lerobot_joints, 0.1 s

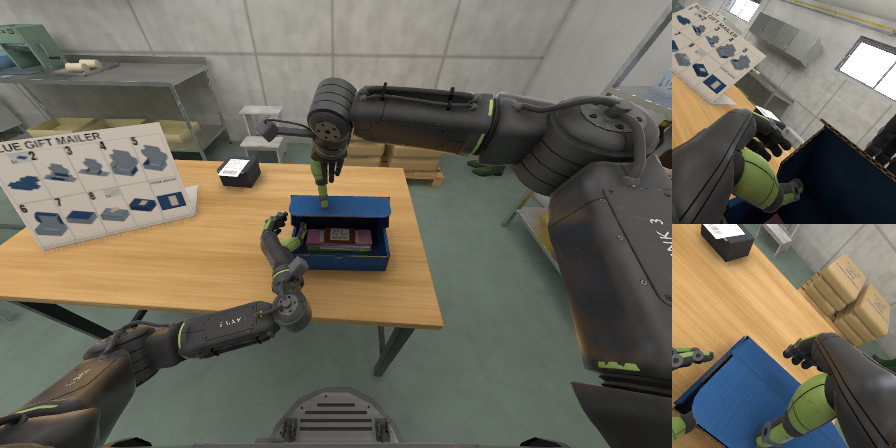R joints 107 13 -95 88 78 -77 69, 523 32 216, -11 0 -99, 98 14 -11, 94, tips 15 -8 124, 21 101 125, 4 101 125, -13 102 122, -28 101 104. L joints 34 31 -73 119 -53 -93 157, 500 110 137, 94 -33 -11, -35 -90 -25, 38, tips 15 -20 124, 21 -73 126, 4 -73 125, -13 -73 121, -28 -75 109. Torso joints 350. Base. Head 0 46. Camera 103 1 540, 69 0 -72, 0 -100 0
{"right_j1.pos": 106.6, "right_j2.pos": 13.2, "right_j3.pos": -94.6, "right_j4.pos": 87.5, "right_j5.pos": 77.9, "right_j6.pos": -77.4, "right_j7.pos": 69.3, "right_grip.pos": 98, "right_thumb_x.pos": 15.1, "right_thumb_y.pos": -7.7, "right_thumb_z.pos": 124.2, "right_index_x.pos": 21.4, "right_index_y.pos": 101.5, "right_index_z.pos": 125.2, "right_middle_x.pos": 3.6, "right_middle_y.pos": 101.0, "right_middle_z.pos": 125.2, "right_ring_x.pos": -12.8, "right_ring_y.pos": 101.7, "right_ring_z.pos": 121.7, "right_little_x.pos": -28.1, "right_little_y.pos": 101.0, "right_little_z.pos": 104.2, "left_j1.pos": 34.0, "left_j2.pos": 30.8, "left_j3.pos": -73.5, "left_j4.pos": 118.8, "left_j5.pos": -52.6, "left_j6.pos": -93.4, "left_j7.pos": 156.8, "left_grip.pos": 39, "left_thumb_x.pos": 15.2, "left_thumb_y.pos": -20.4, "left_thumb_z.pos": 124.1, "left_index_x.pos": 21.4, "left_index_y.pos": -73.1, "left_index_z.pos": 125.7, "left_middle_x.pos": 4.4, "left_middle_y.pos": -72.9, "left_middle_z.pos": 125.4, "left_ring_x.pos": -12.7, "left_ring_y.pos": -73.0, "left_ring_z.pos": 121.4, "left_little_x.pos": -27.9, "left_little_y.pos": -75.2, "left_little_z.pos": 109.4, "t1.pos": 350.5, "forward.pos": 0.0, "left.pos": 0.0, "turn_left.pos": 0.0, "pan.pos": 0.0, "tilt.pos": 45.9}

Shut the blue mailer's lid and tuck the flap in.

{"right_j1.pos": 106.6, "right_j2.pos": 13.3, "right_j3.pos": -94.6, "right_j4.pos": 87.6, "right_j5.pos": 77.8, "right_j6.pos": -77.4, "right_j7.pos": 69.4, "right_grip.pos": 97, "right_thumb_x.pos": 15.2, "right_thumb_y.pos": -7.6, "right_thumb_z.pos": 124.3, "right_index_x.pos": 21.3, "right_index_y.pos": 101.4, "right_index_z.pos": 125.2, "right_middle_x.pos": 3.6, "right_middle_y.pos": 101.2, "right_middle_z.pos": 125.2, "right_ring_x.pos": -12.7, "right_ring_y.pos": 101.9, "right_ring_z.pos": 121.7, "right_little_x.pos": -28.1, "right_little_y.pos": 101.3, "right_little_z.pos": 104.3, "left_j1.pos": 32.6, "left_j2.pos": 30.9, "left_j3.pos": -72.7, "left_j4.pos": 120.2, "left_j5.pos": -53.7, "left_j6.pos": -93.5, "left_j7.pos": 155.6, "left_grip.pos": 41, "left_thumb_x.pos": 15.3, "left_thumb_y.pos": -19.5, "left_thumb_z.pos": 124.1, "left_index_x.pos": 21.4, "left_index_y.pos": -74.2, "left_index_z.pos": 125.7, "left_middle_x.pos": 4.4, "left_middle_y.pos": -73.8, "left_middle_z.pos": 125.4, "left_ring_x.pos": -12.7, "left_ring_y.pos": -74.6, "left_ring_z.pos": 121.4, "left_little_x.pos": -27.8, "left_little_y.pos": -75.4, "left_little_z.pos": 109.4, "t1.pos": 350.5, "forward.pos": 0.0, "left.pos": 0.1, "turn_left.pos": 0.0, "pan.pos": 0.0, "tilt.pos": 45.9}
